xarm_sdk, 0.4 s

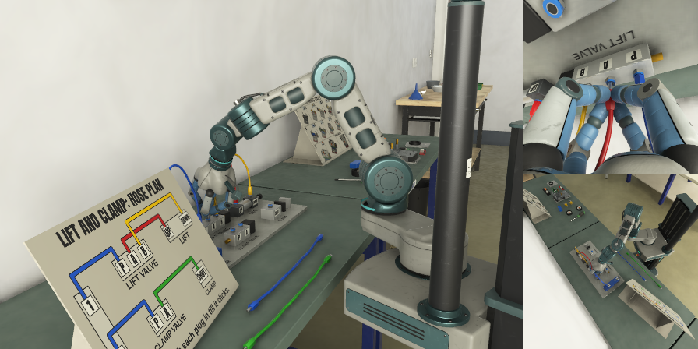R 630 199 82, 48 -4 -87, 66 68 33, 7, tips 0 -14 155, 13 0 156, 0 12 156, -14 0 156. Base. Camera -464 916 521, 74 -62 -26, -65 -76 -3
arm.set_servo_cartesian([629.6, 198.6, 81.5, 159.3, 20.7, 128.4])
arm.set_gripper_position(39)
arm.move_thumb(0.0, -13.9, 155.3)
arm.move_index(13.1, 0.0, 156.0)
arm.move_middle(0.0, 12.4, 155.8)
arm.move_ring(-14.1, 0.0, 155.9)
base.move(0.0, 0.0, 0.0)

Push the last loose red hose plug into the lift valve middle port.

arm.set_servo_cartesian([629.6, 198.5, 73.3, 160.0, 20.5, 128.5])
arm.set_gripper_position(0)
arm.move_thumb(0.0, 6.4, 142.7)
arm.move_index(-19.5, 0.0, 132.1)
arm.move_middle(0.0, -19.4, 132.6)
arm.move_ring(19.3, -0.5, 131.8)
base.move(0.1, 0.0, 0.0)
